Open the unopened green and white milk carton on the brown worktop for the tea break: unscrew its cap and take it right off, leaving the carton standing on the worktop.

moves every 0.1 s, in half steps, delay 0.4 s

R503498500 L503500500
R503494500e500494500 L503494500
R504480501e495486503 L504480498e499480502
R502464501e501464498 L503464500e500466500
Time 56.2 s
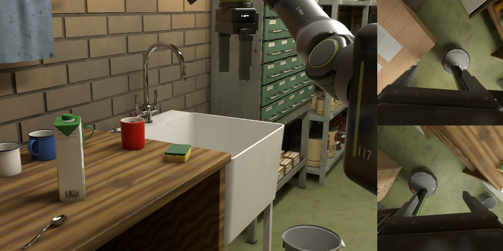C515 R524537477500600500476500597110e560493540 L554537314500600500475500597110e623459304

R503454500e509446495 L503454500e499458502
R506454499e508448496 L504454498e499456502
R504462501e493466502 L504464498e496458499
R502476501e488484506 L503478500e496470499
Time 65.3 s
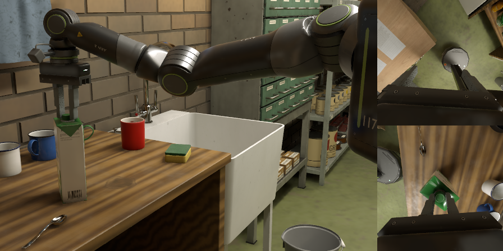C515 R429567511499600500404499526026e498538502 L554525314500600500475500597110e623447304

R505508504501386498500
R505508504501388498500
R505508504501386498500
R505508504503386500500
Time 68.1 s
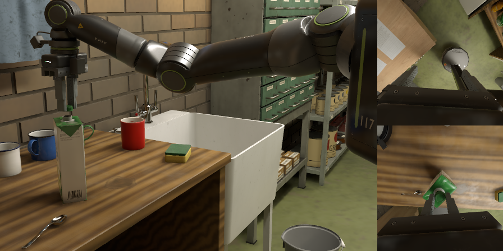C515 R429562511497600499540502591027e498536504 L554525314500600500475500597110e623447303

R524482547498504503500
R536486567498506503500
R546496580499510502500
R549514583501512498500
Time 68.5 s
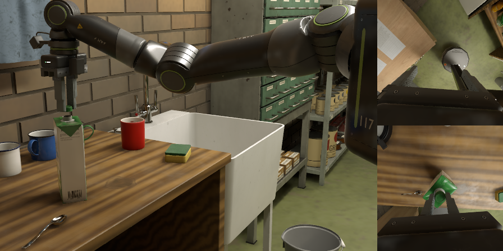C515 R429562511498600499540502591027e498536503 L554525314500600500475500597110e623447303

R549534577501512496500
R542550569502512494500
R537562560504512495500
R530572549502512497500
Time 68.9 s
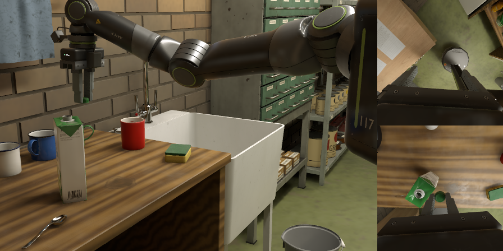C515 R437561528496600498546504589026e505535514 L554525314500600500476500597110e623447303

R526580544501514498500
R521586535500514500500
R516590525500512500500
R512592517500512500500
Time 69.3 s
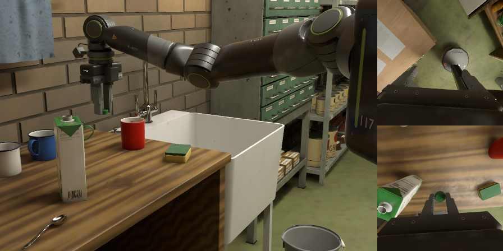C515 R446573543500600500554500584026e513538523 L554525314500600500475500597110e623447303

R510592510500514500500
R506582505502512501500
R504568501502510501500
R503550500502508501500
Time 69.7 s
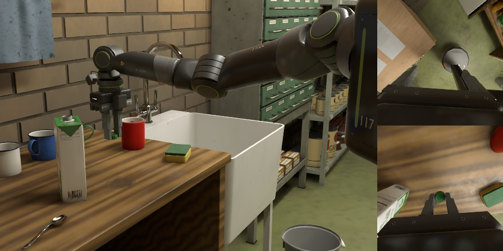C515 R450593550501600499563500578026e517544524 L554525315500600500475500597110e623447303

R502534497502506501500
R504522498502504501500
R504514498
R504504498500502500500
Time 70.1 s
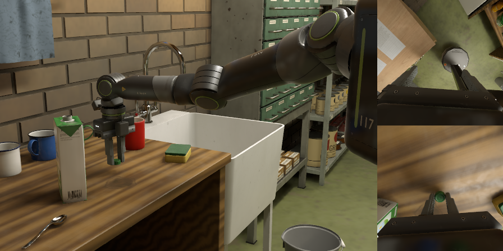C515 R450611552500600499569500572026e516550521 L554525314500600500475500597110e623447303

hold
hold
R502498497500500500520
hold
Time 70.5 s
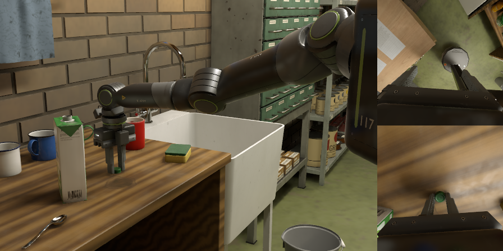C515 R450616552500600500571500570026e515552519 L554525314500600500475500597110e623447303

hold
hold
hold
hold
R504488498
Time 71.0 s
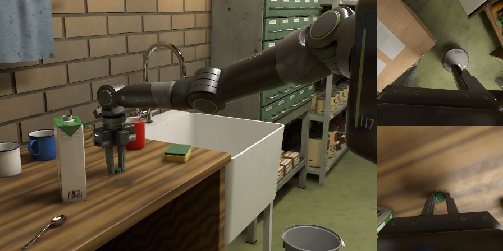C515 R450616552500600500572500570026e515552518 L554525314500600500475500597110e623447304

R506474499
R508450506500500500514
R510424513
R516410525500502500529
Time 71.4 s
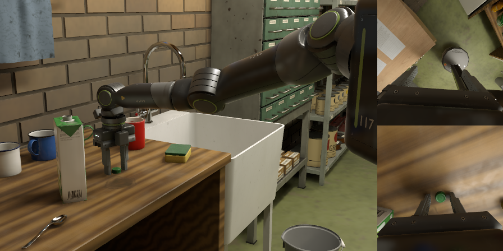C515 R450616551500600500571500570046e515552518 L554525314500600500475500597110e623447304

R526410541500504500500
R530426546499504502500
R526448544
R521470532500502500500
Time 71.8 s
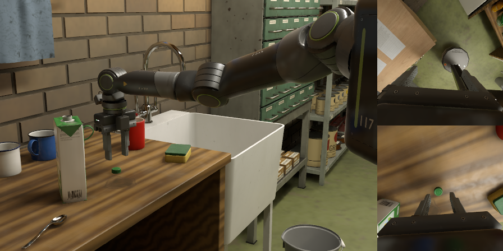C515 R451604554500600500572500570051e518549523 L554525314500600500475500597110e623447303

R510486513
hold
hold
hold
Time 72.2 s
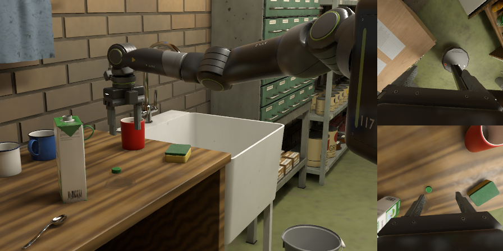C515 R456590564500600500573501568075e521540529 L554525315500600500475500597110e623447303

hold
hold
hold
hold
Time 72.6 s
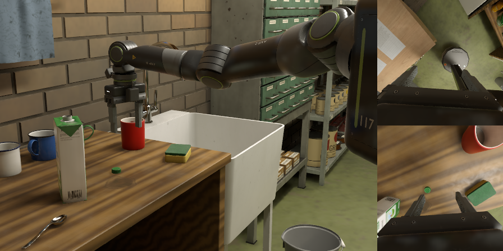C515 R457589565500600500574500568075e521539529 L554525314500600500475500597110e623447303

hold
hold
hold
hold
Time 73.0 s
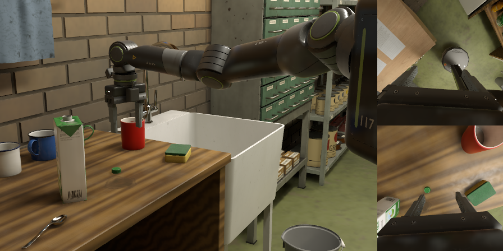C515 R457589565500600500574500568075e521539529 L554525314500600500475500597110e623447303

hold
hold
hold
hold
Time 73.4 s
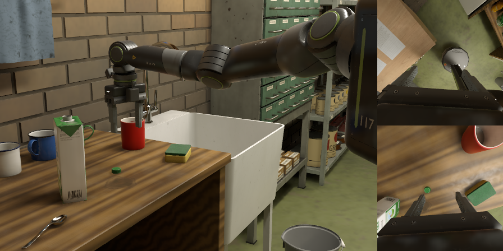C515 R457589565500600500574500568075e521539529 L554525314500600500475500597110e623447303

done
